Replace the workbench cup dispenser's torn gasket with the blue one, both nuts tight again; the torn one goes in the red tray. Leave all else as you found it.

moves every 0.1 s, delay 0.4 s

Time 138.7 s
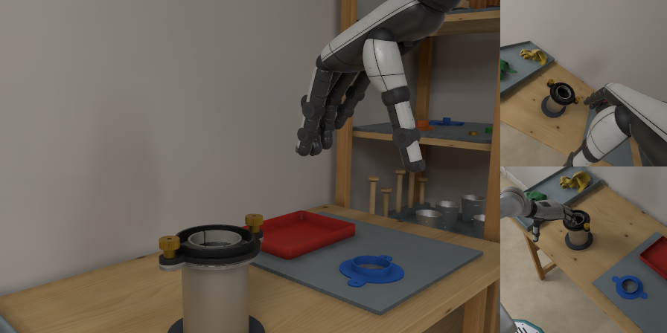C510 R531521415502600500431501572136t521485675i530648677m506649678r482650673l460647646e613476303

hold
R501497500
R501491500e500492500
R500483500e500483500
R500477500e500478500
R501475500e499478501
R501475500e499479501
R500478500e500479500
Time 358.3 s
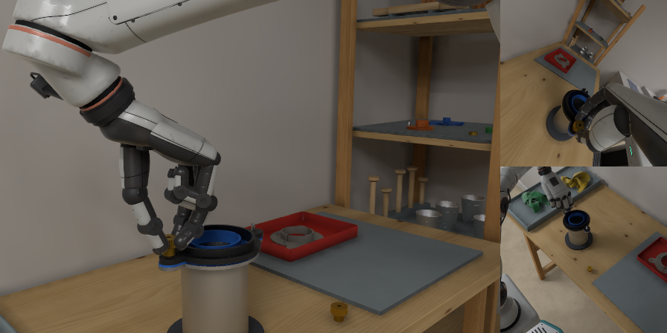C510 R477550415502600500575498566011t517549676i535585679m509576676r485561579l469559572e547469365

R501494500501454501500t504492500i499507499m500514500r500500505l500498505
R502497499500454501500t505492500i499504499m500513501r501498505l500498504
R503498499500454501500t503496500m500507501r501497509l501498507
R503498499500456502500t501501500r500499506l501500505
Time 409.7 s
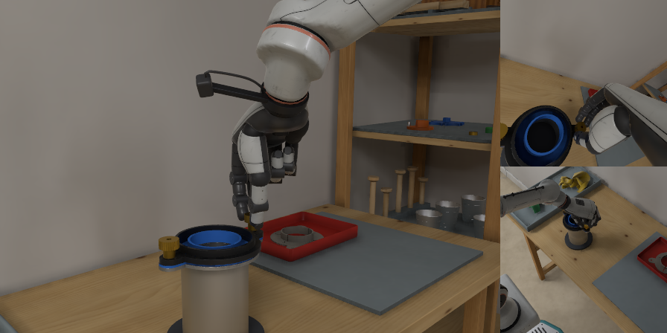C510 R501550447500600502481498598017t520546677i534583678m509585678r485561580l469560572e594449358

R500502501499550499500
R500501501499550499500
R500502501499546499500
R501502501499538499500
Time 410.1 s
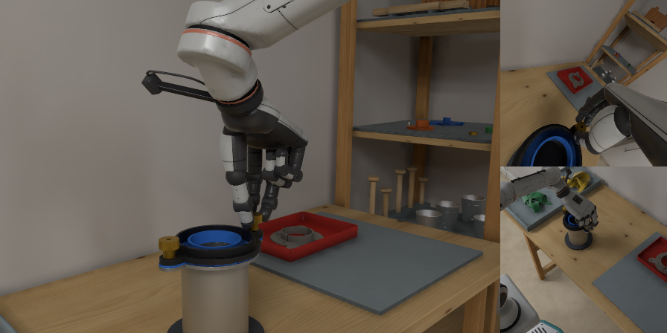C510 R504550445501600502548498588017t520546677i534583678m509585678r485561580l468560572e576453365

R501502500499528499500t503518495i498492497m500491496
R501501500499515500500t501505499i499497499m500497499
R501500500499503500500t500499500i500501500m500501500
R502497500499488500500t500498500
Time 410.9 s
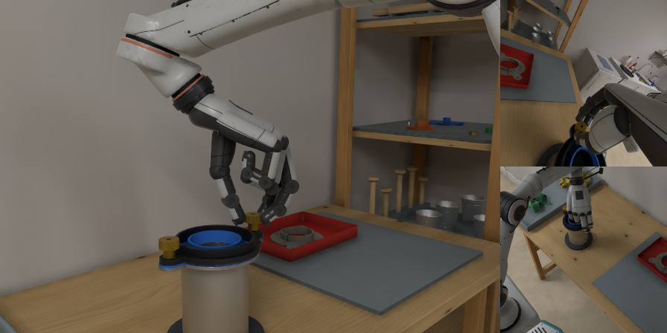C510 R504550442503600499598497520020t520545677i534586678m509587678r485561580l468560572e553469381

R502497499500450501500t501497500m500504500r501495506l501497508
R502498499500451501500r500498508l501499505
R503498499501453501500t501501500l501500504
R503498499501455502500r500501505l501500502
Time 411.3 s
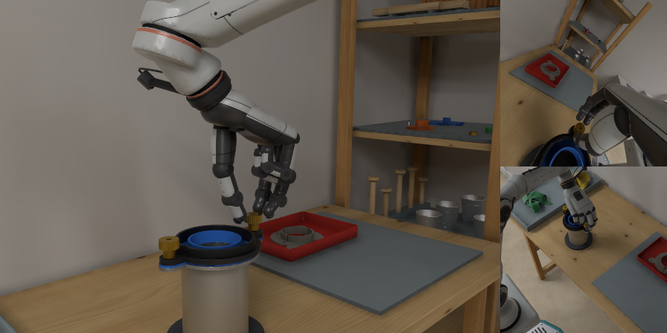C510 R504548444504600500571497571030t520540677i534591678m509592678r485560581l468559574e563460372

R503498499501457502500r500500503l500500502
R502498500500461502500r500500503l500500502
R502498501500467502500
R502498501500473502500l501499501
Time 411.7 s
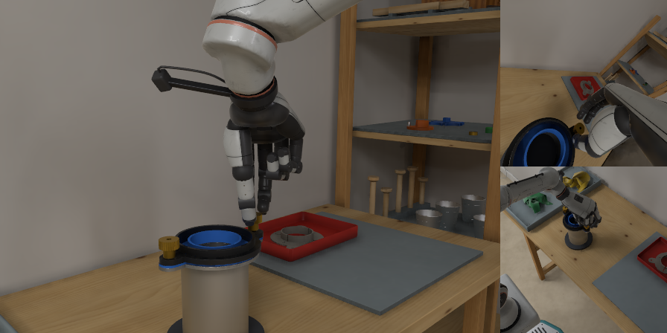C510 R502548447503600502505498600034t521539677i534594678m509594678r486557590l469557581e583451362

R502498501500477502500l501499501
R502498501501480502500
R503499501500482501500l500499501
R503499501500482501500
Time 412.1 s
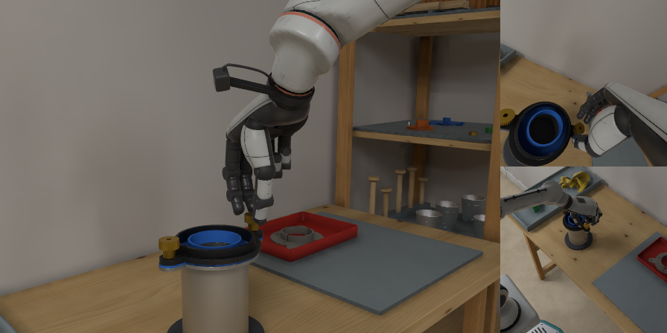C510 R500548448501600502452499588034t521539677i534594678m509594678r486557593l469557583e596449356

R502499501500483501500
R502499501500483501500
R501499501499482501500
R501500501499481501500
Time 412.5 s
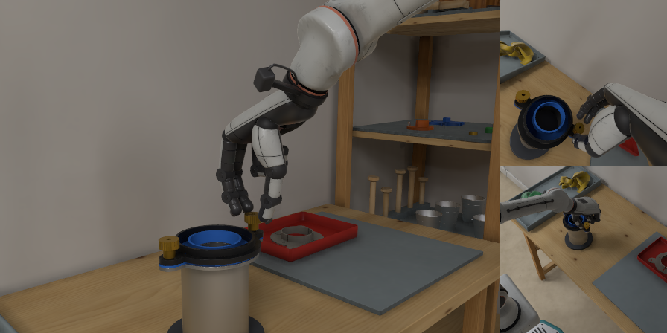C510 R499548448500600503428498570034t521539677i534594678m509594678r486557594l469555584e599448355

R501500500499480501500
R500499500499478501500
R500499501499475501500
R501499501499472501500
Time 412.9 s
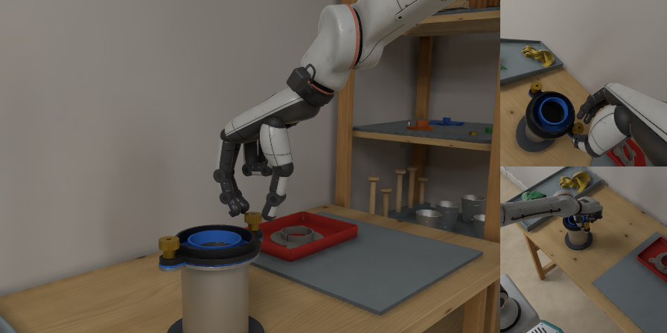C510 R498548447499600503412498548034t521539677i534594678m509594678r486557594l469555584e598448356

R501499501499467500500
R501500501499463500500
R501502500498458500500
R501503500498454500500
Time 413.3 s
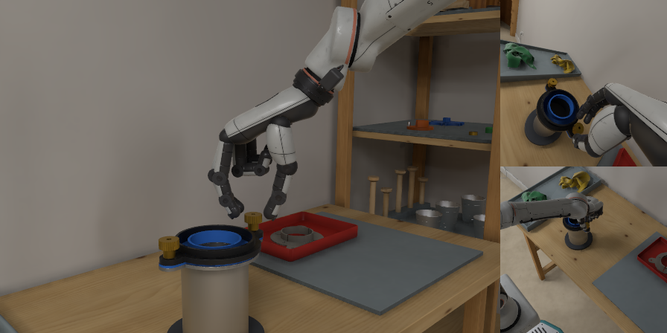C510 R496548446498600503401497515034t521539677i534594678m509594678r486557594l469555584e595449362

R500504501498451499500
R500505501498450499500
R500506500498455498500t500506500i500495500m500494500
R500504500498464498500
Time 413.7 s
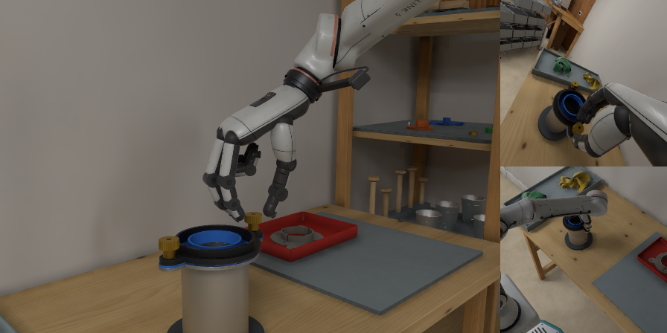C510 R495548444497600502409498458034t521539677i534594678m509594678r486557594l469555584e587453376

R500501499498477498500t500506500i500494500m500494500
R501500499499490498500t500505500i500494500m500494500
R502500499t500500499i500494500m500494500
R502500499499500499500t500500499i499499499m500494499
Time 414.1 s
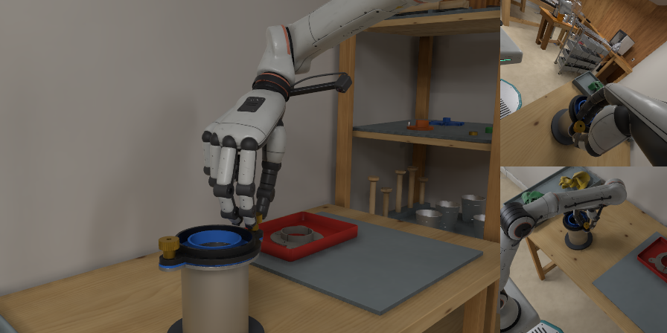C510 R496550441496600500457498410028t521542677i534591678m509591678r486557594l469555584e573464393

Rt501509498i499496499m500497498
Rt502519496i498493498m500495497r500500496l501501497
Rt503526493i498489497m499491496l501501496
R501499499500506500500t502521494i498490497m499491496r500500496
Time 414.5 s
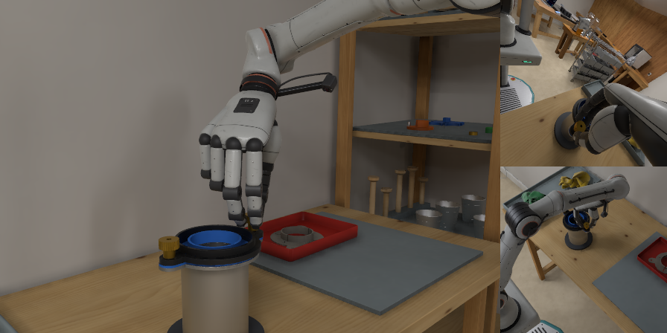C510 R496550440497600498471498404021t521543677i535586679m509585679r486557594l469555584e568468397

R501499499500517500500t503523493i498489496m499490495r500500496l501501496
R501498499500530500500t503525492i498487496m500489495r500500496
R502498499500542501500t503526491i498487495m500489495r500501496l501501497
R502498499501548501500r500501496l500501497
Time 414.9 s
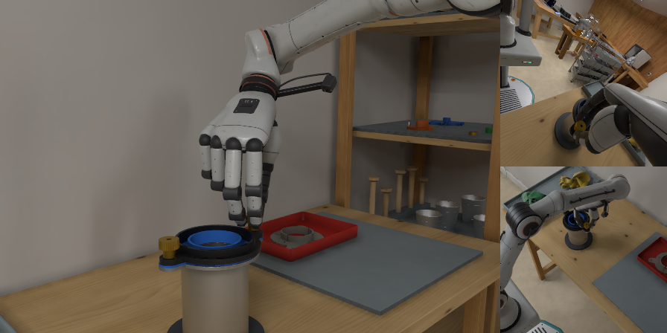C510 R496550440498600498470497405018t521546677i534586679m509584678r486557590l470556581e568469398

R502498499501550501500t504526491r500501496l500501497
R501498499501548502500
R501498498502545502500r499501497l500501497
R501498498502541501500
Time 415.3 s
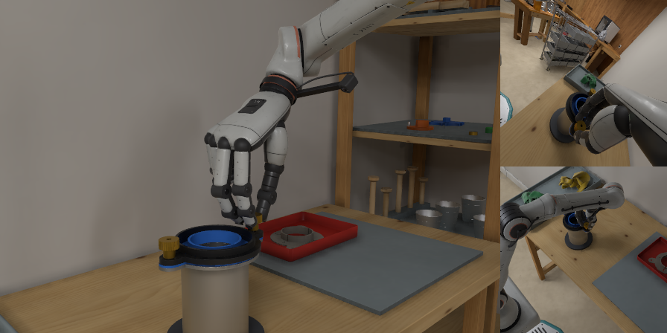C510 R495550442499600498428498430017t520547677i534585678m509584678r486558585l470557577e576461391

R501498498502536501500
R501498499502531501500r500502499
R500498499502527501500
R500498499502524500500
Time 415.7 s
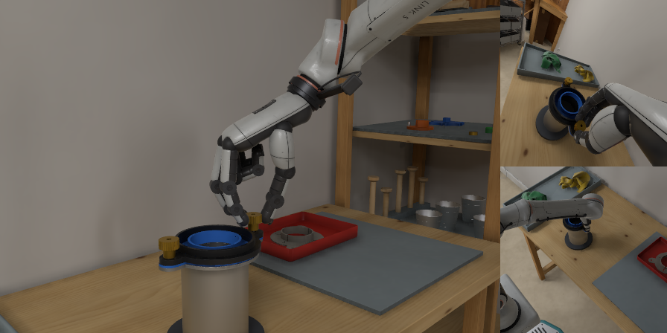C510 R496551446499600500400499492017t520547677i535585678m509584678r486559581l469559573e588452373

R500498499502521500500
R500499499501519500500
R500499500501517501500
R500498500501516500500
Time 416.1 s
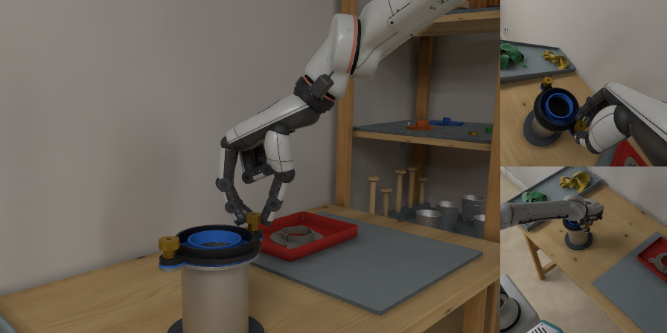C510 R498550447499600501407498536017t520547677i535585678m509584678r486560580l469559572e595449361

R500498500501516500500
R500499500501517500500
R499498500501517500500
R499498500501519499500t506526492i497487496r499501499
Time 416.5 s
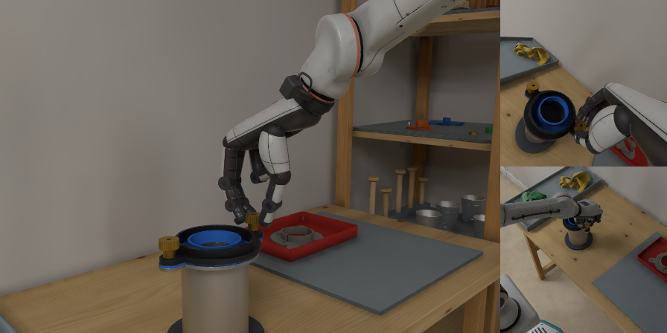C510 R499550448499600502420498560017t520547676i535585678m509584678r486560580l469559572e598448357

R499499500501521499500
R499499500501523500500
R499499500501529500500
R499499501500537500500
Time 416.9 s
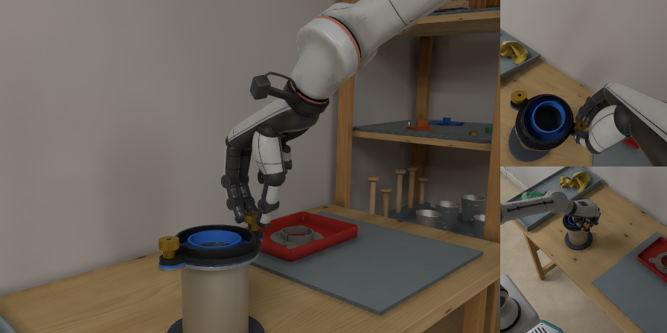C510 R500550448499600502438498579017t520547677i535585678m509584678r486560580l469559572e598448355

R499499501500542499500
R499498501501545499500
R499498501501547499500
R499499502500548499500t505525491m500494497
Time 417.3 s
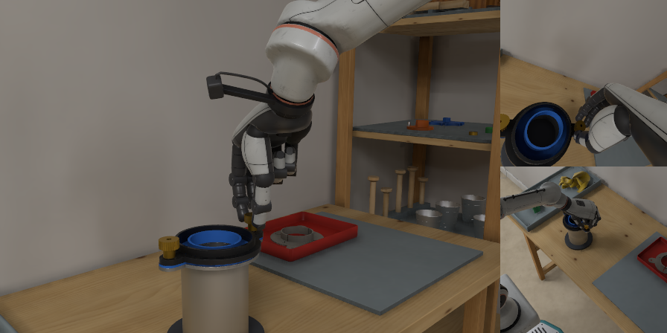C510 R502550447500600502474498596017t521547677i535585678m509584677r485561579l469559572e595449357

R500499502499549498500t505525491i497488496m500494498
R500499502499549498500
R501499502499550499500l500501500
R501499502500544500500
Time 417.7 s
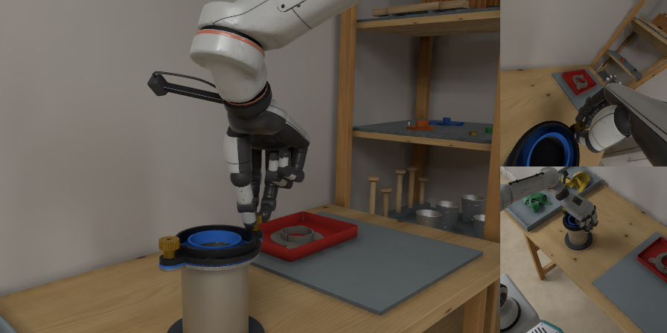C510 R504550445501600502540498591011t521549676i534583678m509580676r485561579l469559572e580452364

R501500502500534500500t504523493
R502499502499520500500t502510497i499494498m500497499
R502499502499508500500t500501500i500499500m500499500l500499500
R502497502500494500500t500500499i499500500m500501500
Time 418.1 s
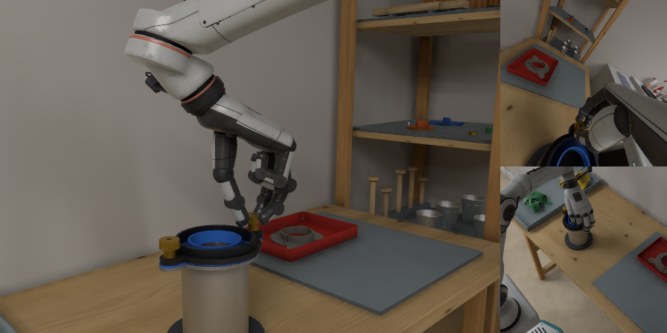C510 R505550442502600500591498541012t521549676i534584678m509580677r485561579l469560572e559463375

R502495502500481500500t500500499i499501499
R502493502500467500500t501500499i499501499m500502499
R501492501500455500500t501499499i500502499m501503499
R501493500501451501500t501494500i500509500m501510499r500498506l501498505
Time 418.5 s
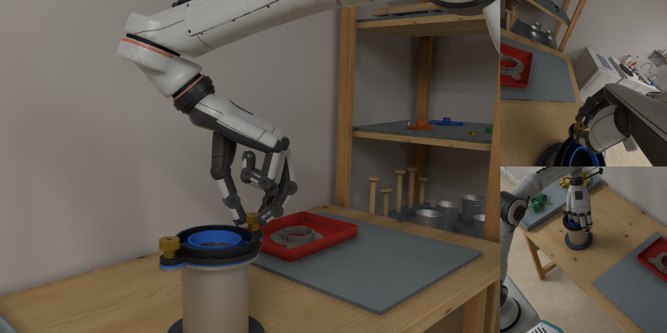C510 R504550441503600499598498518016t521546677i535585679m509581677r485561579l469559572e553469381

R502496499501450501500t500494500i500507500m500512500r500498505
R503498499501451501500t500496500m500508501r501497509l501498508
R502498498500452501500t500499500m500501501r500500506
R502498498500454501500t500501500r500501505l501499505
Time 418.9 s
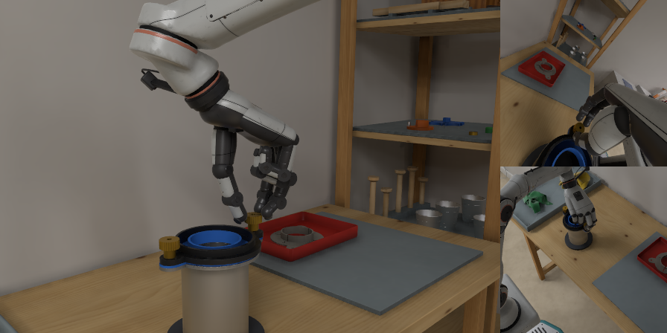C510 R505548444503600500575498566023t521543676i534588678m509586677r485561579l469559572e562461373

R503498499501456502500r500500503
R503498500501460502500l500500502
R502498500500464502500r500499502l500500502
R502498500500471502500r500499502
